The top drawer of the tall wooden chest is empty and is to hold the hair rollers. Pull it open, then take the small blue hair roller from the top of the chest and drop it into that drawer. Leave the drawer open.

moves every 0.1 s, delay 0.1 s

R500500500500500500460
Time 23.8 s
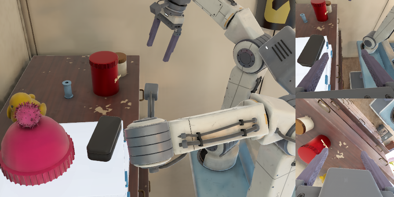C534 R511627496471596504556521420080e574602447 L506624395505557582599490501080e570601369

R500502502500499501460
R499505506500497501460
R497512514500493504481
R495520523500489506500
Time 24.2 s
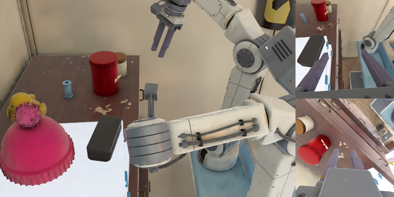C534 R511628497470595503558521421022e574602447 L506624395505557582599490501080e570601369

R494529533500485510500
R494535541501483513500
R495540546502482515500
R497542549504482517500
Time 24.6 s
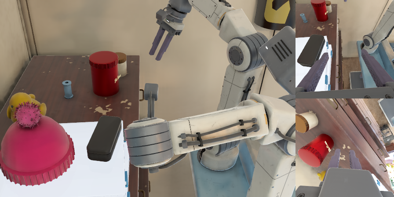C534 R509639509457590496568529433022e568601448 L506624395505557582599490501080e570601369

R498545549505482518500
R499547548506482518500
R499548546507482518500
R499549544507481518500
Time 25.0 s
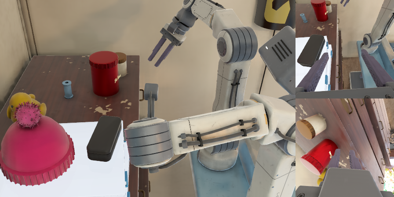C534 R508654524442581490573547449022e562600459 L506624395505557582599490501080e570601369

R500550542507481517500
R502551540508481517500
R503551537509482517500
R505551535510482517500
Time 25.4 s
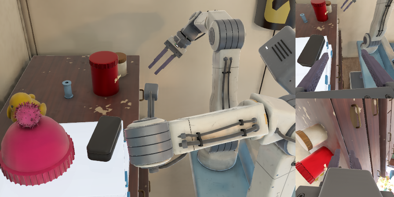C534 R508670537430569482570564469022e560603479 L506624395505557582599490501080e570601369

R505551532511483517500
R505552530511484517500
R502551524511486516500
R498547518510488514500
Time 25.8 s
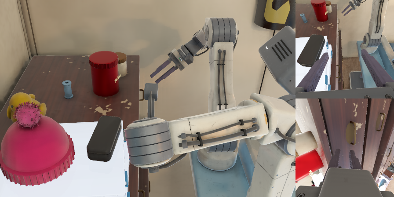C534 R510686547422557476561579489022e561612500 L506624395505557582599490501080e570601369

R494539510508492510500
R491527504506495506500
R492516500
hold
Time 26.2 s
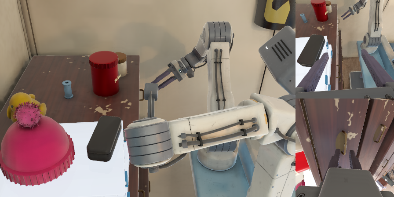C534 R507697550418552474553585500022e561618509 L506624395505557582599490501080e570601369

hold
R499501500500500500500
hold
hold
R495502498
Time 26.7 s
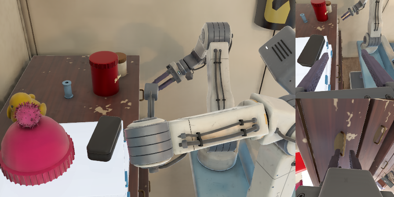C534 R507698550418551474553585500022e561618510 L506624395505557582599490501080e570601369

R490505496
R482510493
R477514492
R478514492
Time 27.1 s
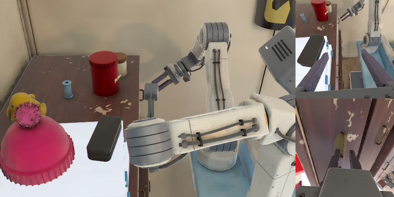C534 R502700548418552473553585500022e558618510 L506624395505557582599490501080e570601369

R482511494
R489506496
hold
hold
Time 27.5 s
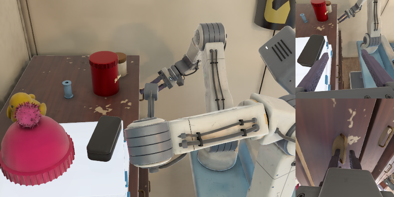C534 R498703546418551473553585500022e556619511 L506624395505557582599490501080e570601369

hold
R500500500
hold
R500500500500500500478
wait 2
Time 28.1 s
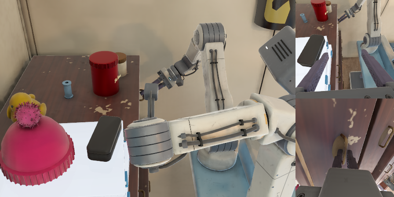C534 R497703546419552474553585501007e556619511 L506624395505557582599490501080e570601369

R500500500
R501500500
R504500500
R510500500
R518500500
R527500500
R536500500
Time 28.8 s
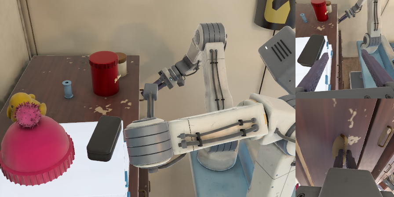C534 R499703546418551474553585501007e557619511 L506624395505557582599490501080e570601369

R543500501
R551500501
R555500501
R558500501
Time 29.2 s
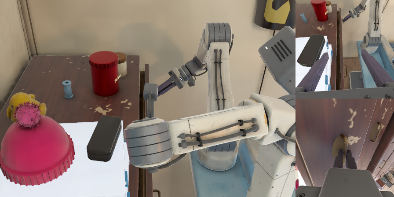C534 R511703547418551473553585501007e563619511 L506624395505557582599490501080e570601369

R557500501
R553500501
R546500501
R539500501
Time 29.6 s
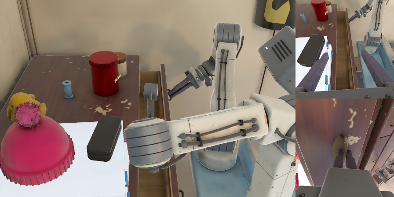C534 R530703547418551473553585501007e573620511 L506624395505557582599490501080e570601369

R530500501
R522500501
R514500500
hold
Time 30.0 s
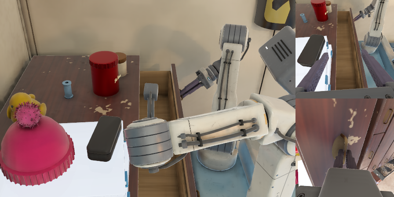C534 R539703547418551473553585501007e577621511 L506624395505557582599490501080e570601369

hold
hold
hold
R501500500500500500515
hold
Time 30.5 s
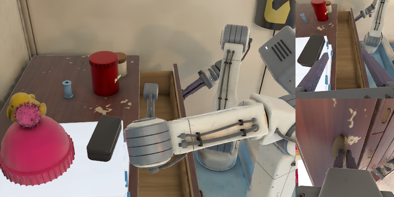C534 R540703547418551473553585501007e577621511 L506624395505557582599490501080e570601369

hold
hold
R500500500
R503497501
R507494503
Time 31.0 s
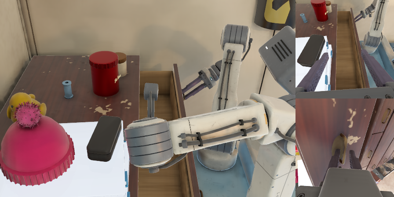C534 R541703547418551473553585501022e578621511 L506624395505557582599490501080e570601369

R511485504
R514475504501500499500
R512460501503500498500
R507449496506500496500
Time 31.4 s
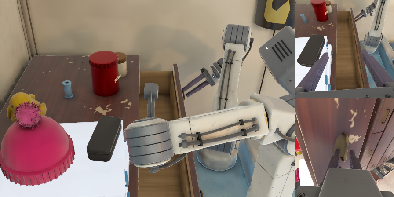C534 R544698548419552474553585501022e578619508 L506624395505557582599490501080e570601369

R496442488509498492500
R484441481511497489500
R469448475512496486500
R458457471511495483500
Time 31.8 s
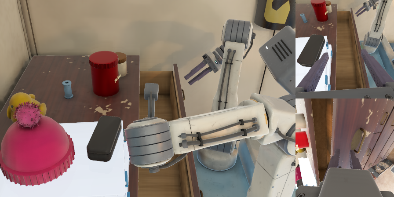C534 R542680544424561478561579511022e571608492 L506624395505557582599490501080e570601369

R449467469511495482500
R444475468510495482500
R441480466510495484500
R440483465511496486500
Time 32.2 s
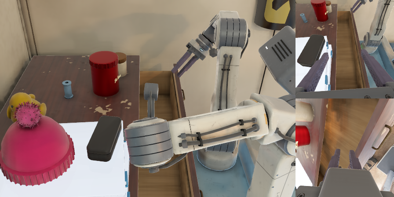C534 R526669535440578482574563523022e562602473 L506624395505557582599490501080e570601369

R441484463512496488500
R442484461512497490500
R443484458513497493500
R444484456513497495500
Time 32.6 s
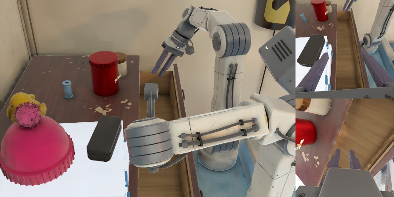C534 R507664523452588491581548533022e562600459 L506624395505557582599490501080e570601369

R446483454514496498500
R447482453515496500500
R447482452515496501500
R446482452516495502500
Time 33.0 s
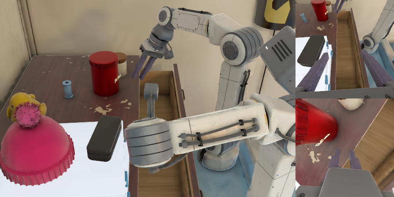C534 R490659509456590504582538543022e569601453 L506624395505557582599490501080e570601369

R443485455517494502500
R441488461520493501500
R438492470522494500500
R437494478524494499500
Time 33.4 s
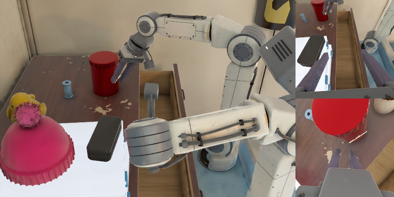C534 R474655496455588517579530554022e570601456 L506624395505557582599490501080e570601369

R437497487524495499500
R438498494524496499500
R443500501522497500500
R450501506519498500500
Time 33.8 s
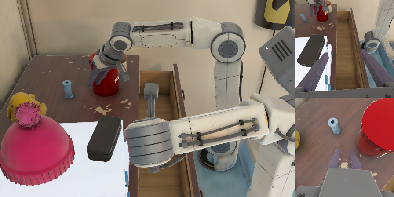C534 R452654491456581539576510564022e551601460 L506624395505557582599490501080e570601369

R463501509513499500500
R475500509508499500500
R487500507
hold
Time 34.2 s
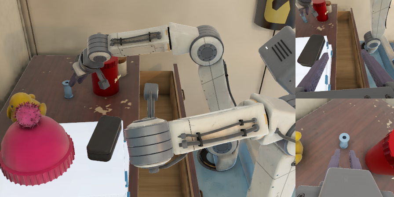C534 R440654494456574550575500566022e541603460 L506624395505557582599490501080e570601369

hold
hold
hold
R498504503500500500534
